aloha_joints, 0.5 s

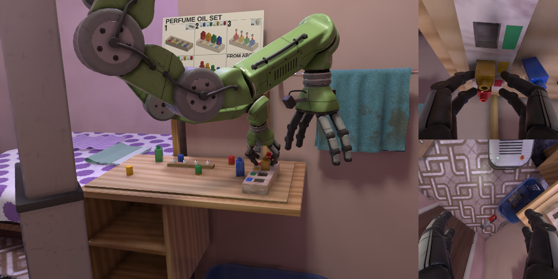R joints 4 -31 77 69 119 149 25, 460 -236 240, 2 0 -100, -1 100 0, 126, tips 18 -74 147, 18 74 147, -18 74 147, -18 -74 147. L joints -9 12 12 68 134 86 121, 631 185 79, 37 29 -88, -68 73 -4, 42, tips 18 29 146, 18 -29 147, -18 -28 146, -18 29 146. Torso joints 829. Base. Camera -120 -808 472, 45 86 -24, 88 -48 -4
[-0.162, 0.212, 0.207, 1.188, 2.341, 1.500, 2.116, 0.33, 0.018, 0.029, 0.146, 0.018, -0.029, 0.147, -0.018, -0.028, 0.146, -0.018, 0.029, 0.146, 0.061, -0.546, 1.350, 1.213, 2.068, 2.598, 0.430, 1.00, 0.018, -0.074, 0.147, 0.018, 0.074, 0.147, -0.018, 0.074, 0.147, -0.018, -0.074, 0.147, 0.829, 0.000, 0.000, 0.000]

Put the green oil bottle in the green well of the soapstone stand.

[-0.158, 0.171, 0.299, 1.277, 2.287, 1.669, 1.993, 0.33, 0.019, 0.029, 0.146, 0.018, -0.029, 0.147, -0.018, -0.028, 0.146, -0.018, 0.029, 0.146, 0.057, -0.542, 1.350, 1.209, 2.066, 2.599, 0.433, 1.00, 0.018, -0.074, 0.147, 0.018, 0.074, 0.147, -0.018, 0.074, 0.147, -0.018, -0.074, 0.147, 0.829, 0.006, -0.006, 0.008]
